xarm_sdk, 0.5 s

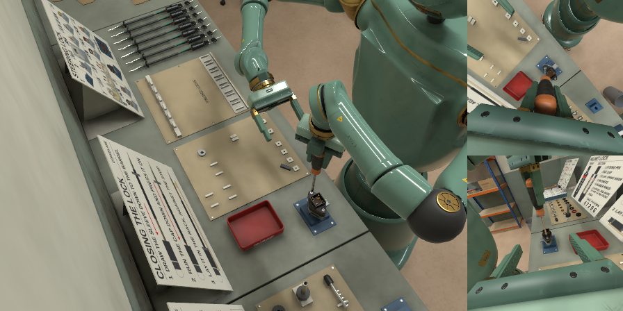R 387 -82 996, 2 94 -35, 100 -1 1, 95. L 384 60 1036, 0 0 -100, -54 84 0, 29. Base. Camera 793 515 1919, -22 -52 -82, -89 45 -5
right.set_servo_cartesian([386.9, -81.7, 996.2, 178.2, -69.7, 91.0])
right.set_gripper_position(737)
left.set_servo_cartesian([384.0, 60.0, 1035.6, -179.9, -0.4, -147.7])
left.set_gripper_position(223)
base.move(0.0, 0.0, 0.0)

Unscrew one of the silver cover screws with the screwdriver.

right.set_servo_cartesian([386.8, -81.7, 996.2, 178.2, -69.7, 91.0])
left.set_servo_cartesian([382.6, 60.7, 1036.0, -179.5, 0.2, -213.8])
left.set_gripper_position(0)
